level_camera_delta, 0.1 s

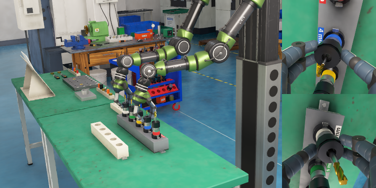R -129 653 1973, 15 98 13, 71 -20 67, 32, tips 0 -25 145, 12 22 146, -12 24 146. L -13 652 1730, 18 98 9, -88 20 -43, 32, tips 0 25 145, 12 -24 146, -12 -24 147. Base. Camera 781, -2 29 96, 100 6 0

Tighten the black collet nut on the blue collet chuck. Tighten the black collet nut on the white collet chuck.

R499499501501497500485t500506498i500495499m500495498 L500498500500498500485t500494498i500506498m500506499 B500500500
